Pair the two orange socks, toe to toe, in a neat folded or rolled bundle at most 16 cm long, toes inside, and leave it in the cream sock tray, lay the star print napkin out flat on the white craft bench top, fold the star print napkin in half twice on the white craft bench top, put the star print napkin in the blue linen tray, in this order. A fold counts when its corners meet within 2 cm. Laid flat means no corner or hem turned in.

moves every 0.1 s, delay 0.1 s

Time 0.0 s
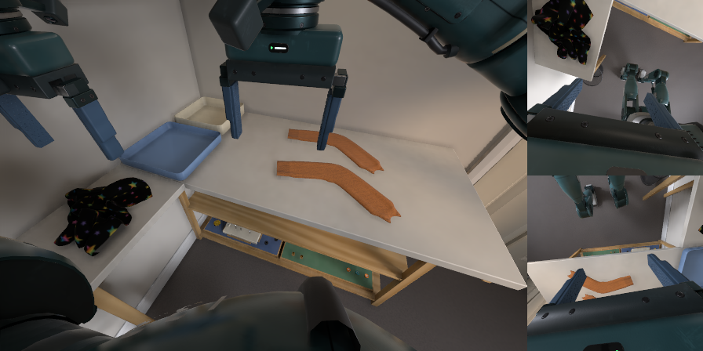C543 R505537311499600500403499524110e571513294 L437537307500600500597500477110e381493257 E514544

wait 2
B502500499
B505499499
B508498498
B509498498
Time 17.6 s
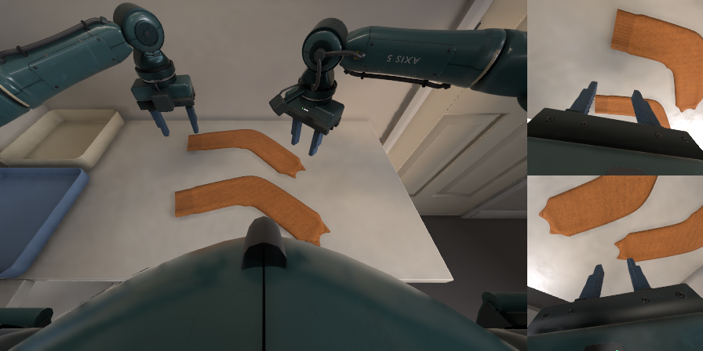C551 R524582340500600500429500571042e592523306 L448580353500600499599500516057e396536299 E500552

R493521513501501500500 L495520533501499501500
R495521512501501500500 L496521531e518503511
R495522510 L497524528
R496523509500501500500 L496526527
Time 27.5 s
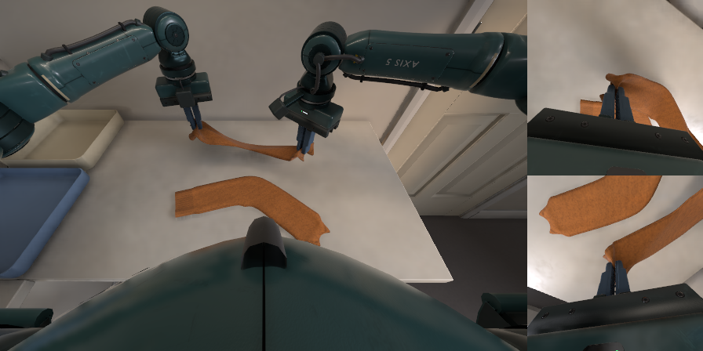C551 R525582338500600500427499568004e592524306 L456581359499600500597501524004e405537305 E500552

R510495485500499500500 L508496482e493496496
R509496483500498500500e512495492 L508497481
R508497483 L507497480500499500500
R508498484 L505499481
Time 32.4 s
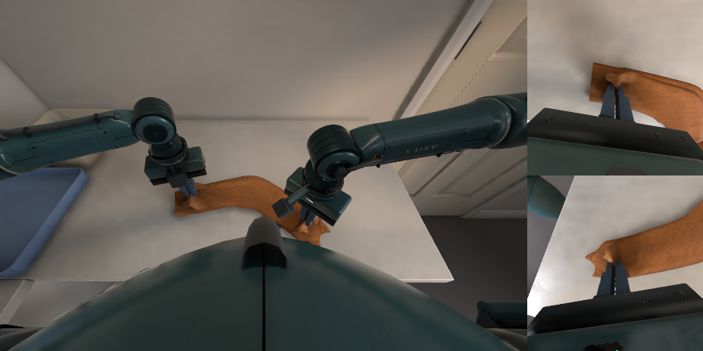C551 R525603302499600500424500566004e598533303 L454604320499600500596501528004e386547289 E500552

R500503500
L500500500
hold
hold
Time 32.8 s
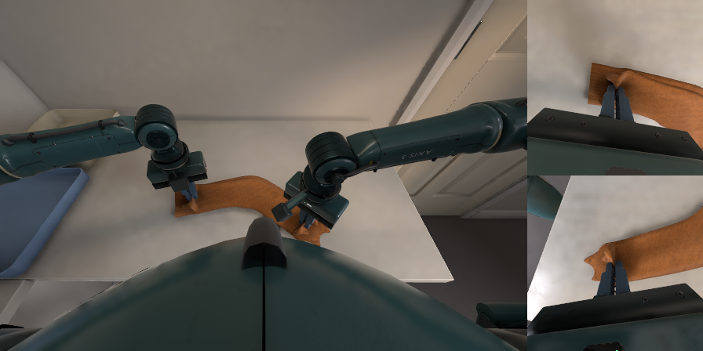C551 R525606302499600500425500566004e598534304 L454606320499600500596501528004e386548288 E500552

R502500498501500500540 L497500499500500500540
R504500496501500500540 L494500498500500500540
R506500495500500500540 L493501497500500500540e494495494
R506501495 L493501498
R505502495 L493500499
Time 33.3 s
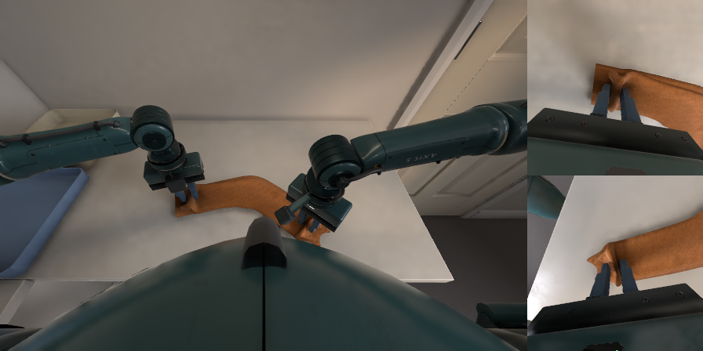C551 R526606300499600501425499566023e600535303 L452606319499600500596501528024e385548287 E500552

R505501496 L493500499
R503500498
hold
hold
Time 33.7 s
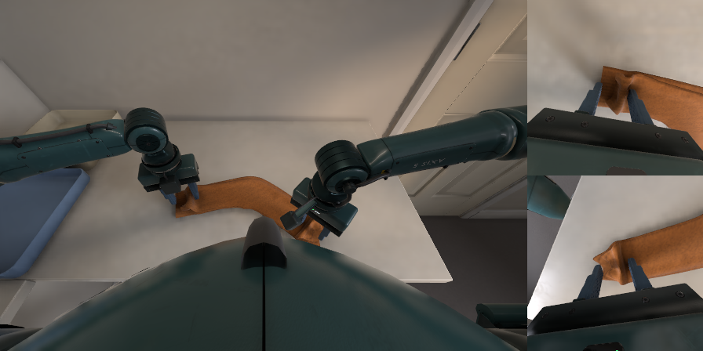C551 R528607299499600500425499566046e601535301 L450607319499600500596501528046e383547285 E500552

R500500500
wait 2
R500493500 L499493499
R501485499 L499485499
R500480498 L499479500
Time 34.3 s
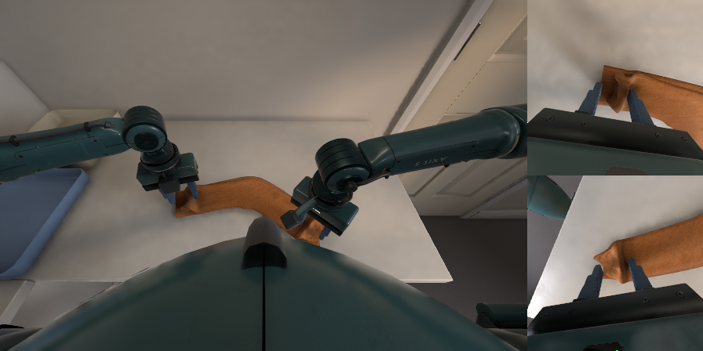C551 R528606298499600500425499566046e601534301 L450606319499600500596501527046e383547285 E500552

R500480498 L500478501
R500481499 L499480500
R501483499 L498483500
R501489499 L499489500
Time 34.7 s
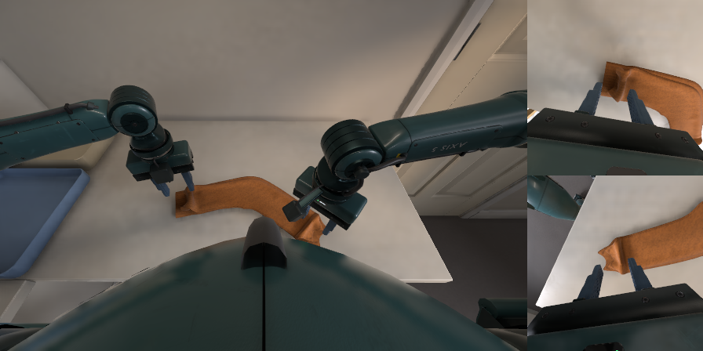C551 R528597298499600500425499566046e602530301 L449597319499600500596501527046e383544285 E500552

hold
hold
hold
R499505502500500500504 L491499498500500500504
R498509503501499500500 L482497495
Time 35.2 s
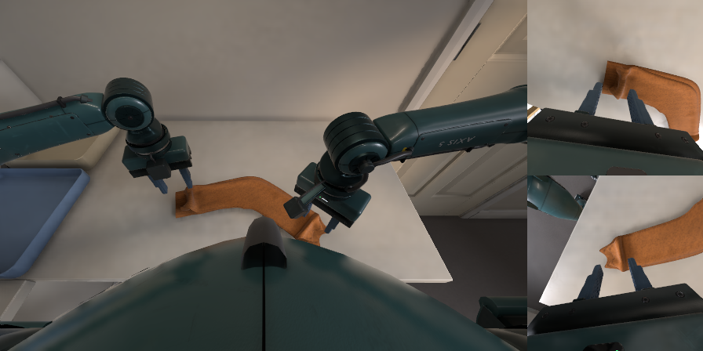C551 R528595298499600500425499566046e603529300 L449594319499600500596501527046e382543285 E500552

R497511504501498501500 L477497494
R498512504501498501497 L476497494500501500500
R499512503 L475497494
R498512502500498501500 L475497494
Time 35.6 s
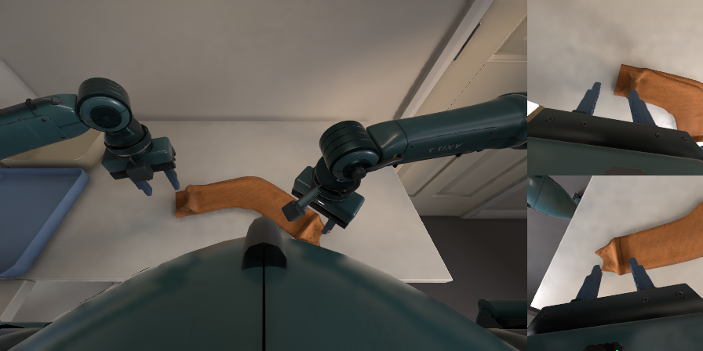C551 R528599299498600501423498564047e602531301 L440593317499600500596501527050e377541277 E500552

R498513501 L475497494
R500512500 L476497495500501500500
R500512500501500500500 L477497495
R500511500 L479497496
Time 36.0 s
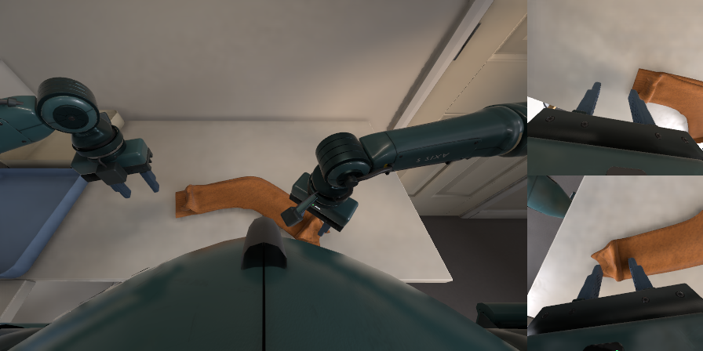C551 R527604300498600501422497563047e602534301 L431592315500600500596500526050e371539267 E500552

R500507500 L487498497
hold
hold
hold
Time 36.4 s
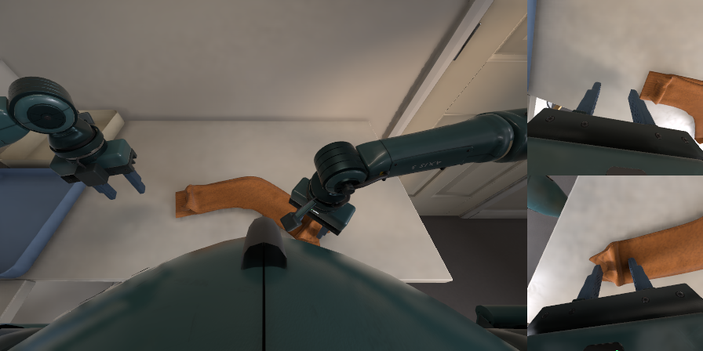C551 R527607300498600502422497563047e601536301 L424591313500600500597500526050e369538262 E500552

hold
hold
R500499500
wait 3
R500502500
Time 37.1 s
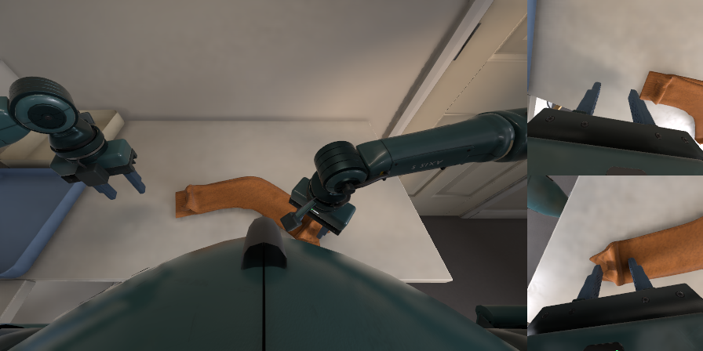C551 R527607300498600502422497563047e601536301 L424591313500600500597501526050e369538262 E500552

R500504500
R500506500e499500501
R500505500
R500503500
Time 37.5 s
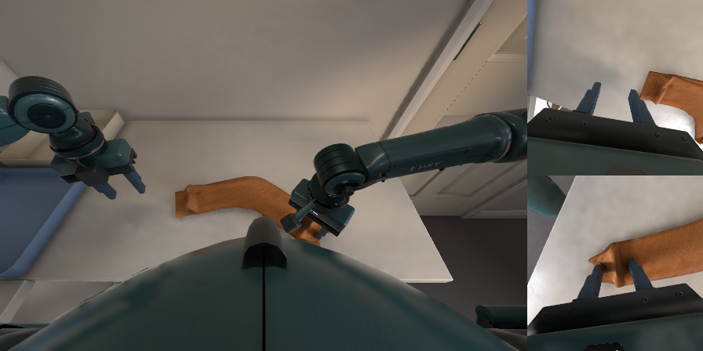C551 R527608300498600502422497563047e601536301 L424590313500600500597500526050e369538262 E500552

hold
hold
R498502501500500500490
R497502502
hold
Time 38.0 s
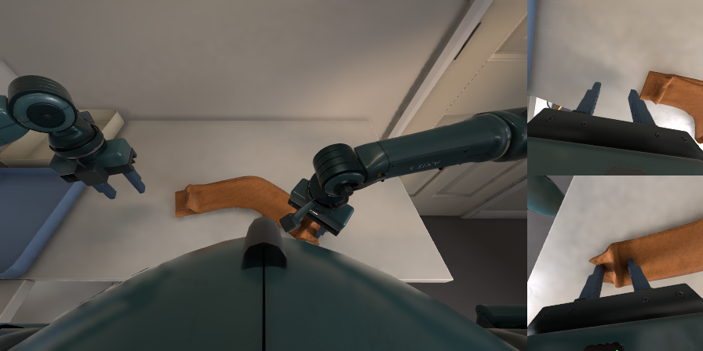C551 R526608300497600503422496563038e601536302 L424590313500600500597500526050e369538262 E500552

R500502500499500500497
hold
hold
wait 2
R499502501500500500490
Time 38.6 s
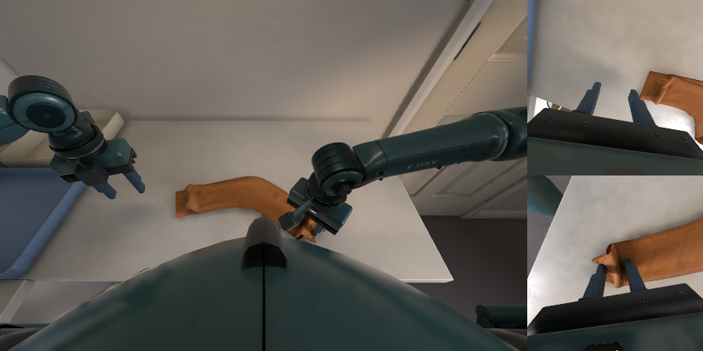C551 R526608301497600502422496563034e600536302 L424590313500600500597500526050e369538262 E500552

R497502503
R498502502499500499500
hold
hold
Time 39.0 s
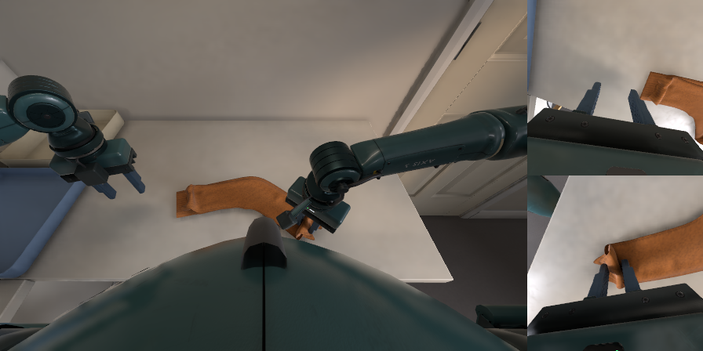C551 R525608301497600502422496563024e599536303 L424590313500600500597500526050e369538262 E500552

hold
R498502501500500500490
R496503503
hold
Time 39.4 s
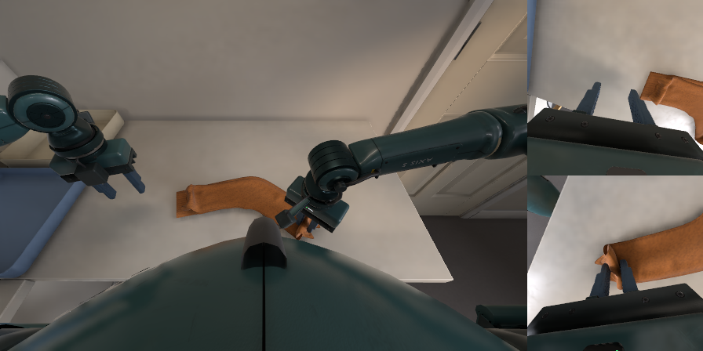C551 R525608302497600502422496562015e599536303 L424590313500600500597500526050e369538262 E500552

hold
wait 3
R498503502500500500493
R497503503500500500493
R498503502499500500494
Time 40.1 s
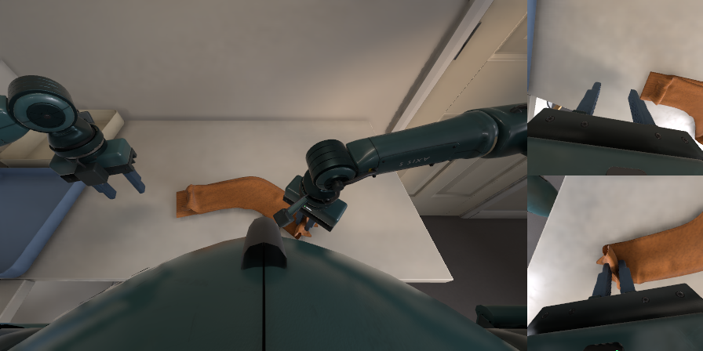C551 R524608302497600502422496562012e598536304 L424590313500600500597500526050e369538262 E500552

R500503501
hold
hold
R500503500500500500490
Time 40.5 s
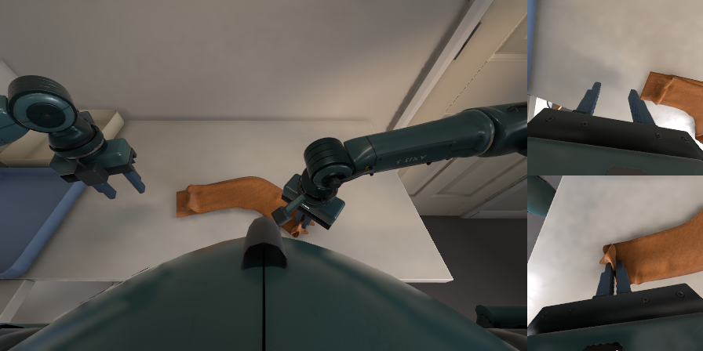C551 R524608303497600502422497562006e598536304 L424590313500600500597500526050e369538262 E500552

hold
hold
hold
R500497501499500499500
R499492501498500497500
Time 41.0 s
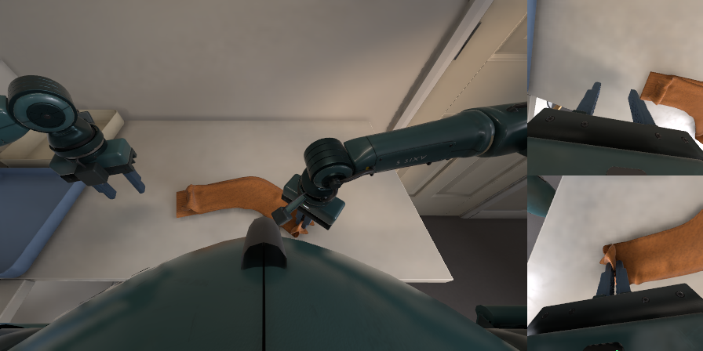C551 R523608303497600502422497562005e598536304 L424590313500600500597500526050e369538262 E500552

R497489502498500497500
R497487502497499497500
R497487503497499496500
R495489503497499496500
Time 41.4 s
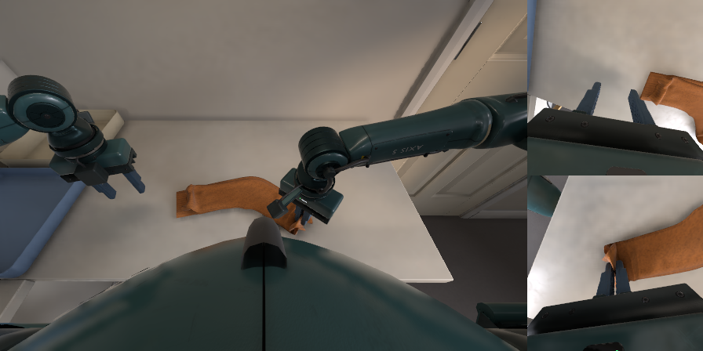C551 R523605303500600500422501562005e595534305 L424590313500600500597501526050e369538262 E500552

R494490504498498497500
R493490504498497497500
R492490504498497496500
R491491504497497496500
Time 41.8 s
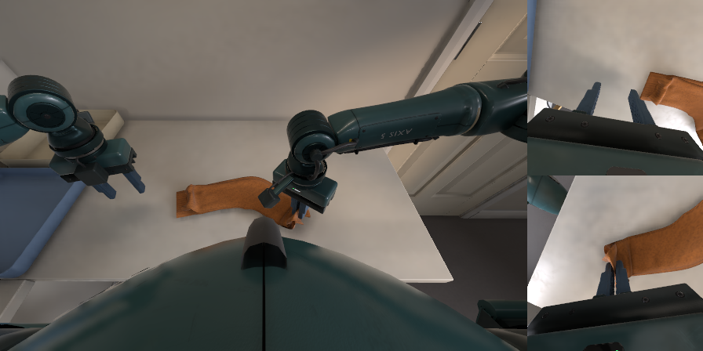C551 R520599305506600495420508560005e590531308 L424590313500600500597501526050e369538262 E500552

R491493505497497497500
R490494506498497497500
R489494506498498497500
R490495505498498498500
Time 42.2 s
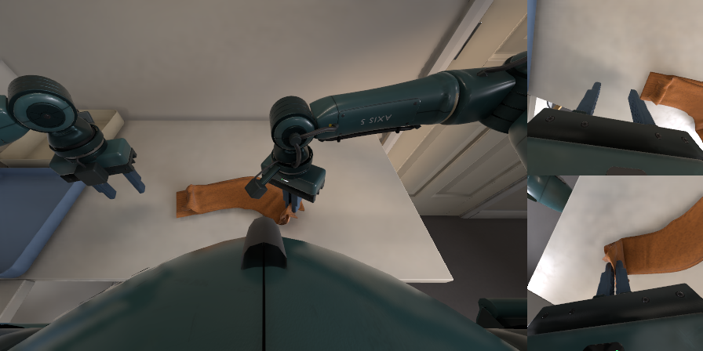C551 R516596307512599492418514556005e583529310 L424590313499600500597501526050e369538262 E500552

R494498503
hold
hold
R500500500
R499499501500499499500
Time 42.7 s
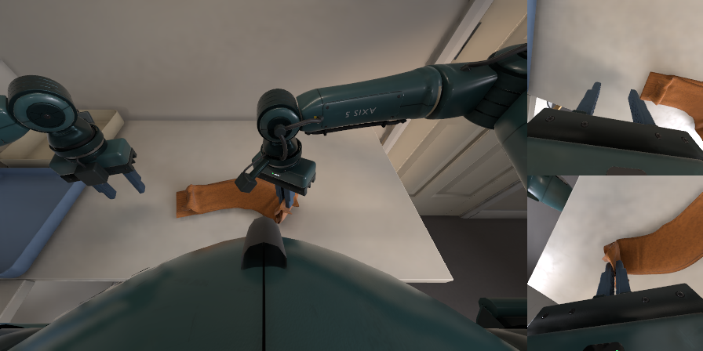C551 R513595309513599491417516554005e580529312 L424590313500600500597501526050e369538262 E500552

R496498503499498498500
R492496505498498497500
R490495506498497496500
R490496506498496495500
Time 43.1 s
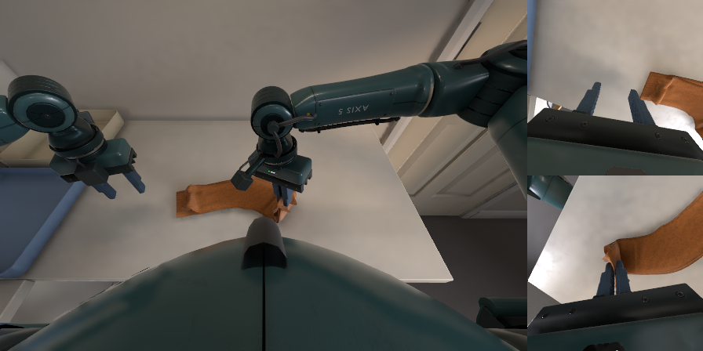C551 R512594310516598490417519552005e577528312 L424590313500600500597501526050e369538262 E500552

R490498506498496495500
R490499506497497496500
R490499507497497496500
R489499507498496496500
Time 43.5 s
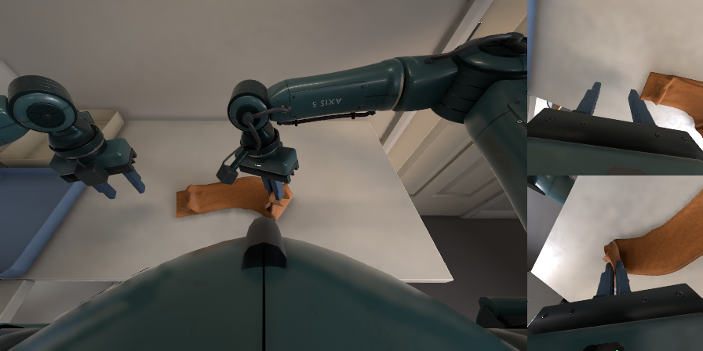C551 R507593312523596487416527547005e568528314 L424590313500600500597501526050e369538262 E500552

R489499506498496495500
R489500507498496495500
R488501507498496496500
R487503507498496496500
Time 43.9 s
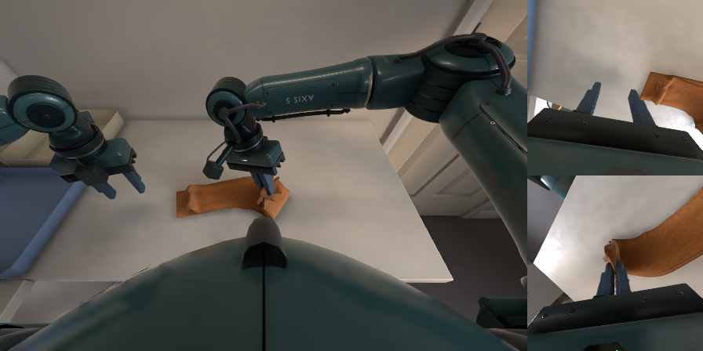C551 R503592315530594485416533542005e559528315 L424590313499600500597501526050e369538262 E500552

R488504506498496496500
R489506506498496496500
R489507507499496496500
R489507507499496496500
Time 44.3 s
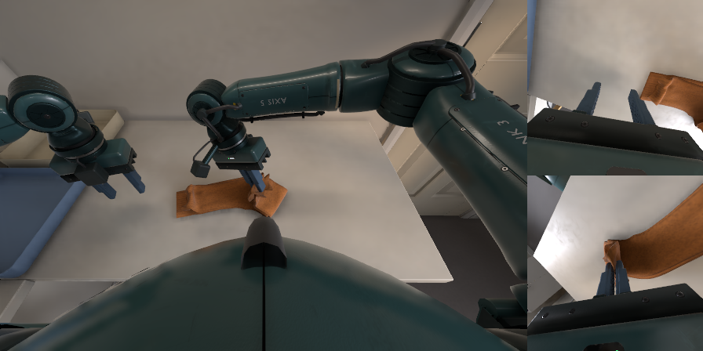C551 R498594318537592484416540535005e550530314 L424590313500600500597501526050e369538262 E500552

R490506506499497496500
R490507505499497497500
R491508504499498497500
R492508504499498497500
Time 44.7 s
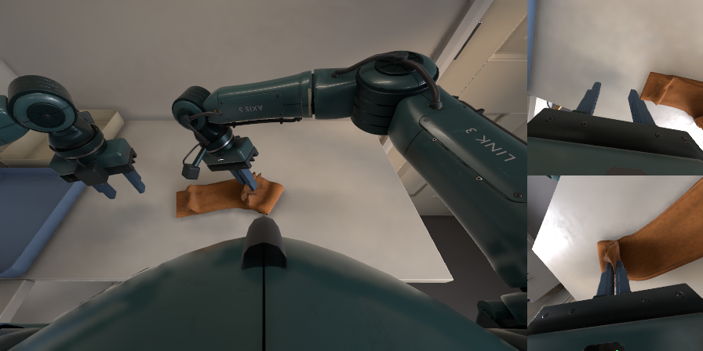C551 R493597321543589484416545531005e541532313 L424590313500600500597501526050e369538262 E500552

R493509504
R494509503499499498500
R497506502
R499502501500499499500
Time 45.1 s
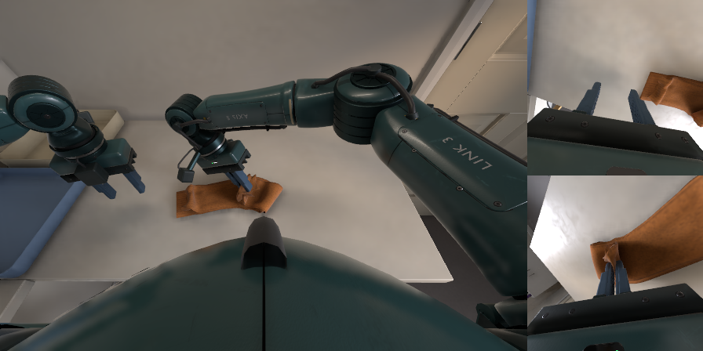C551 R490600322546587484418549528005e534535311 L424590313500600500597501526050e369538262 E500552

hold
hold
R500500500500500500523
hold
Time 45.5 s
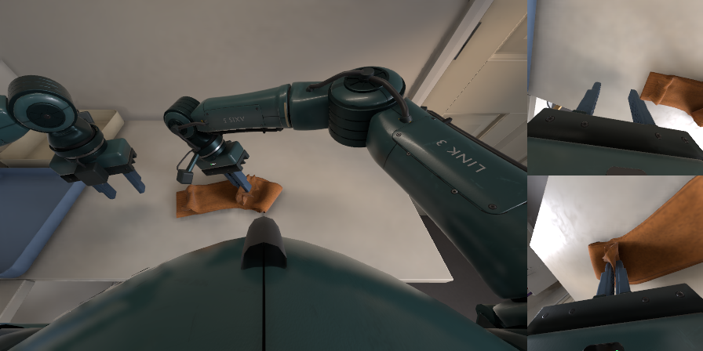C551 R490601323547587484418550528005e534535311 L424590313500600500597500526050e369538262 E500552

hold
hold
hold
hold
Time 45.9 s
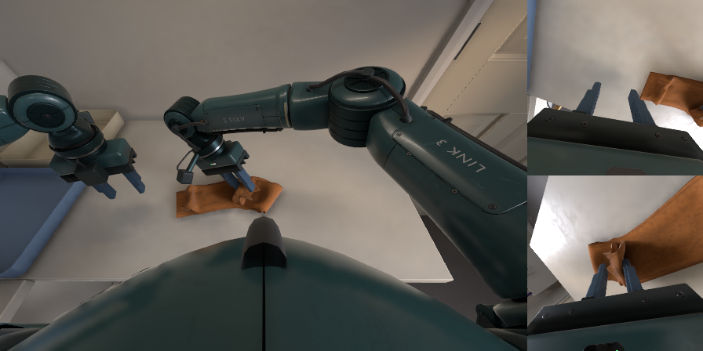C551 R490601323547587484418550528028e534535311 L424590313500600500597500526050e369538262 E500552

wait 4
R491494503
R483487506
R483481506
R488478504
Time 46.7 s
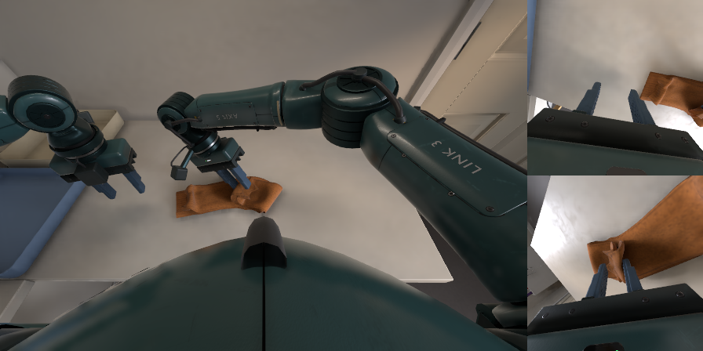C551 R486598324547587484418550528028e530535310 L424590313500600500597501526050e369538262 E500552

R492474503
R495472503500500501500
R500476503501499504500e509478502
R506482503503498508500e523473506
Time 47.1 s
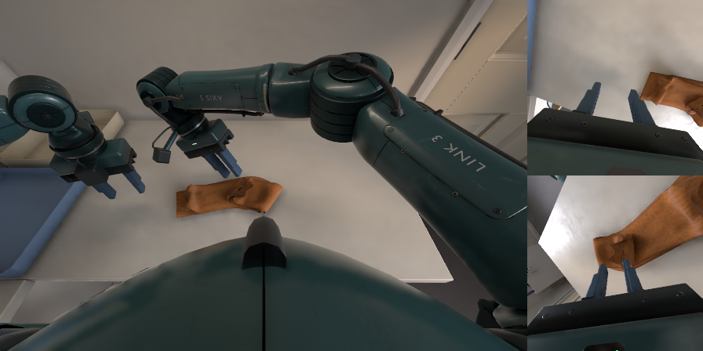C551 R482588325547587484417549528028e526530308 L424590313500600500597500526050e369538262 E500552

R515485503504497512500
R523487503503496514500
R529489503503496515500
R532492503504496514500
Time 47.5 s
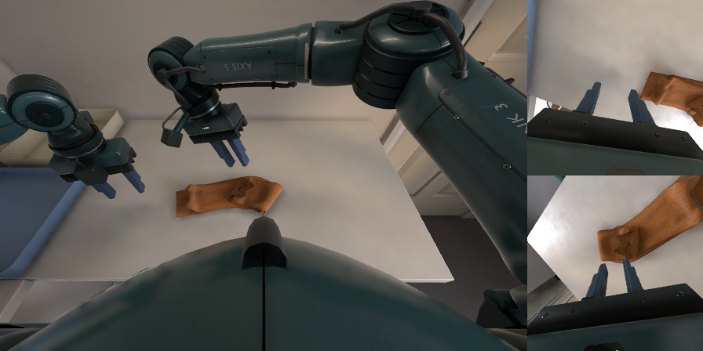C551 R488580327533594490410534526028e541519312 L424590313500600500597500526050e369538262 E500552

R531496503503496512500
R529499502502497510500
R527501502501497507500
R527501502501497506500
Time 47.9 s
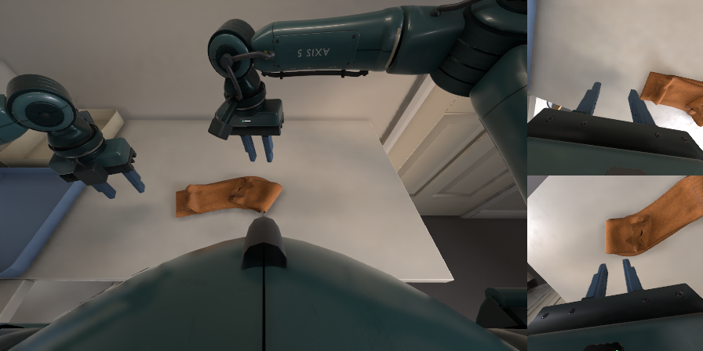C551 R501578328515599497404515522028e565517313 L424590313500600500597500526050e369538262 E500552

R527501501501498505500
R528501501501498505500
R527501501501497505500
R526502501500497504500
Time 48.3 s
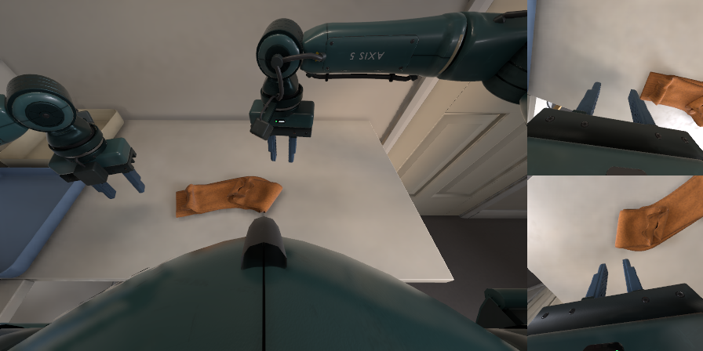C551 R513579328507600499402507518028e581519310 L424590313500600500597500526050e369538262 E500552

R524502500500498504500
R522502500501498504500
R514501500
hold
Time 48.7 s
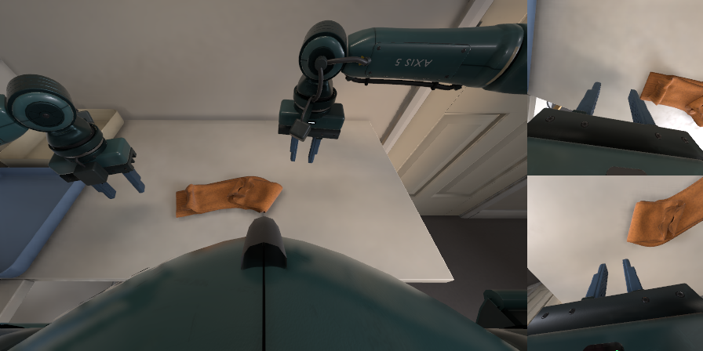C551 R523580329500600500401500514028e594521305 L424590313500600500597500526050e369538262 E500552

R500500500
hold
R502500500 L502500500
R509501499 L510500502e503498509
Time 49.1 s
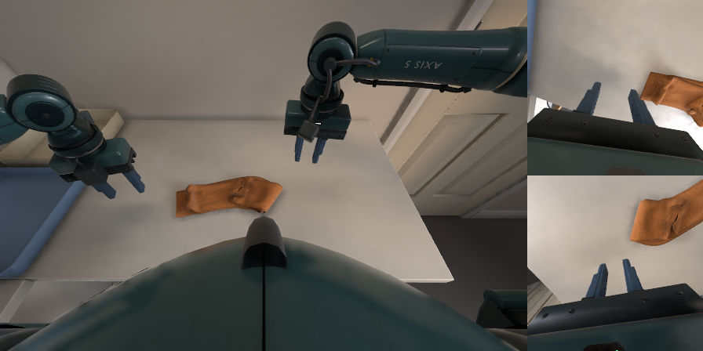C551 R525580329500600500401500514028e595521304 L424590313500600500597500526050e369538262 E500552

R518502497 L519500504500500499500
R523503497 L526501505
R524503496 L527504504
R525502496 L526505504500500499500
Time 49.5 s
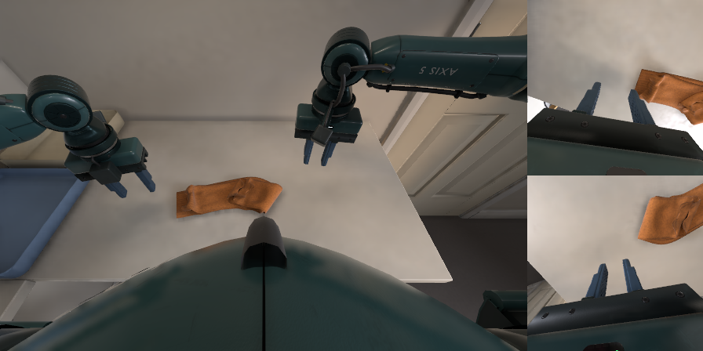C551 R531581328500600500401500514028e601523301 L431591314500600500597500526050e372539268 E500552

R526502495 L524506504
R526503495 L523508504501500499500
R525504495 L522510504
R525504495 L521512504
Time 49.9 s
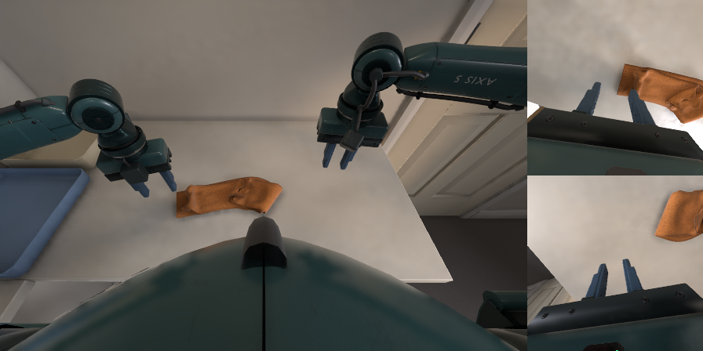C551 R542582326499600501401499514028e610524294 L441593316501600500597499526050e377542277 E500552

R525503495 L520513503500500499500e511505516
R525502496 L517516502
R524501497 L513518502
R522501497 L507521501
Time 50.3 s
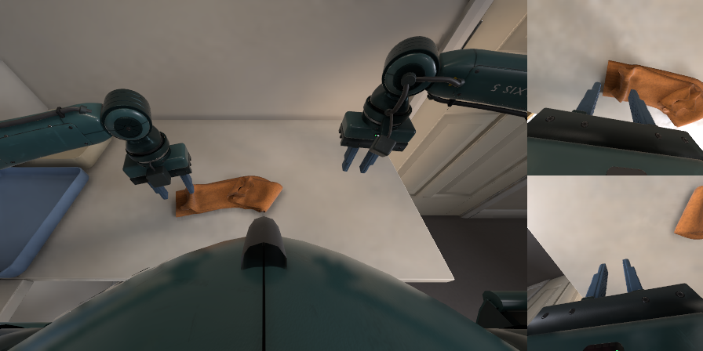C551 R551583324499600500401499514028e617526286 L449597317502600500597498526050e381544284 E500552

R520502497e512499484 L503522500
R513501498 L501514500
hold
hold
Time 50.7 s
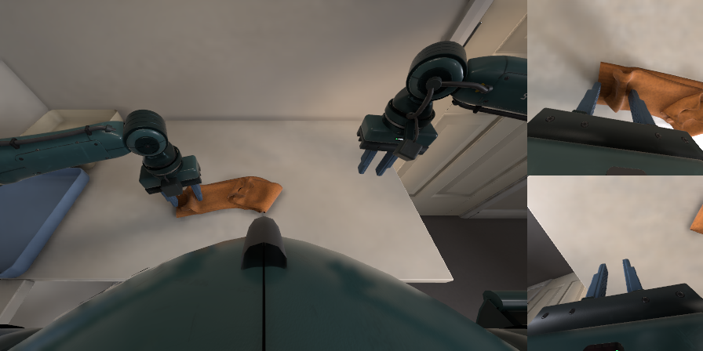C551 R560584323499600500401499514028e622526280 L452607318502600500597498526050e383547285 E500552

hold
R500500500
hold
L499501501
L500502501
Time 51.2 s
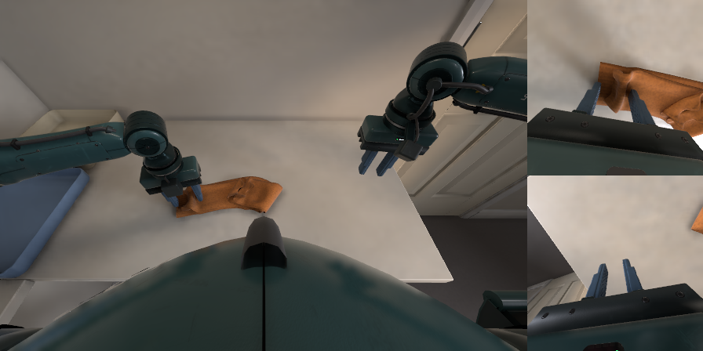C551 R561584323500600500401500514028e622526280 L452607318502600500597498526050e383547285 E500552

L500504500
L501505500
L501505500
hold
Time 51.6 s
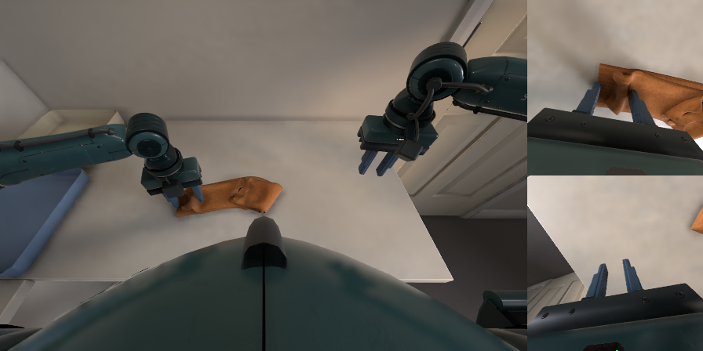C551 R561584323500600500401500514028e622526280 L452608318502600501597498526050e383548285 E500552

hold
L502503501500500500488
L504503501
L504503501
L501503500
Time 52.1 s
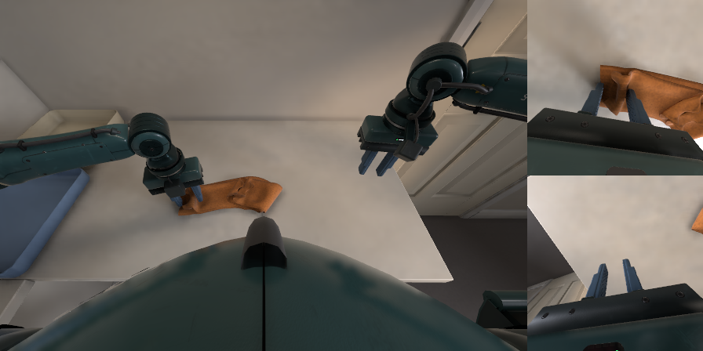C551 R561584323500600500401500514028e622526280 L453608319502600501597498526038e384548286 E500552

hold
hold
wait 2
L503503500499500500488
L504504501
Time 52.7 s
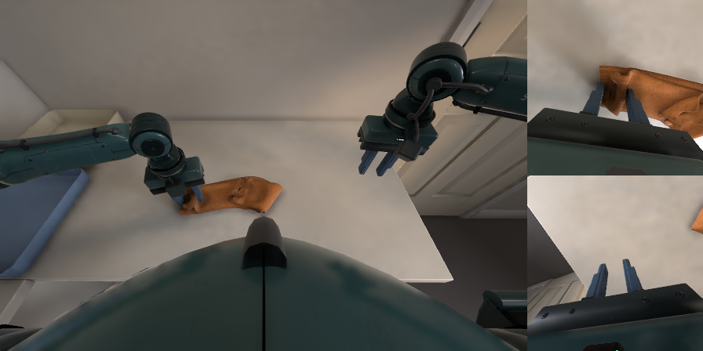C551 R561584323500600500401500514028e622526280 L453608319502600501597498526037e384548286 E500552

L503504500
L501503499500500500500
hold
hold
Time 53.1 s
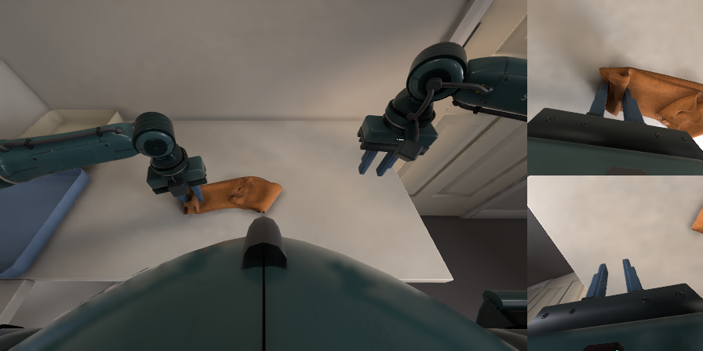C551 R561584323500600500401500514028e622526280 L455608319502600501597498526026e385549287 E500552

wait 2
L502503500499500500490
L504503501499500500490
L503503501500500500490
L500503500500500500496
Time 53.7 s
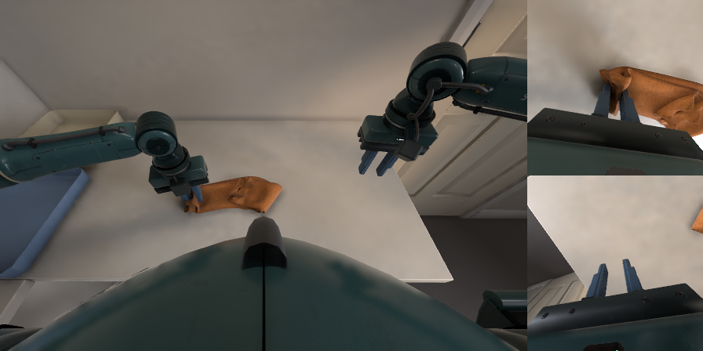C551 R561584323500600500401500514028e622526280 L456608319503600501597497526016e386549288 E500552

hold
hold
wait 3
L500503499499500501486
L502503500
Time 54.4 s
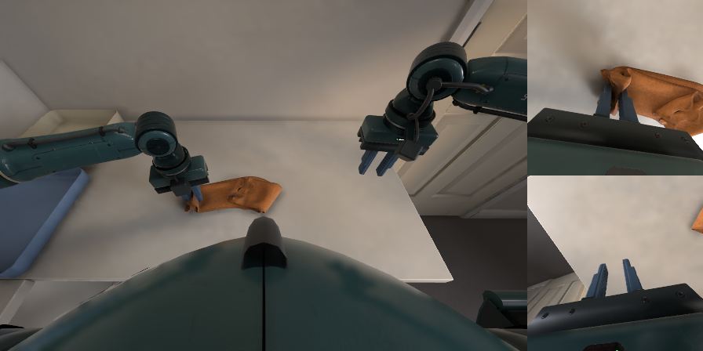C551 R561584323500600500401500514028e622526280 L456608319503600501597497526014e386549288 E500552

L503503500
L502503500
L501503500500500500500
hold
hold
